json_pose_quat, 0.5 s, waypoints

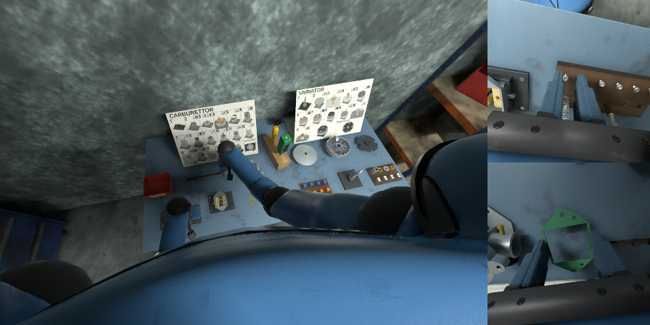R 504 -23 42, 0 0 -100, -11 99 0, 59. L 294 176 65, 0 0 -100, -1 100 0, 19. Base. Camera 93 -13 931, 45 -9 -89, -20 -98 0
{"right": {"position": [0.504, -0.023, 0.042], "rotation": [0.003, -0.057, 0.998, 0.000], "gripper": 0.059}, "left": {"position": [0.294, 0.176, 0.065], "rotation": [0.002, -0.006, 1.000, 0.002], "gripper": 0.019}, "base": [0.000, 0.000, 0.000]}

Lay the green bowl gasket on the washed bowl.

{"right": {"position": [0.472, -0.006, 0.066], "rotation": [0.004, -0.320, 0.947, 0.001], "gripper": 0.053}}
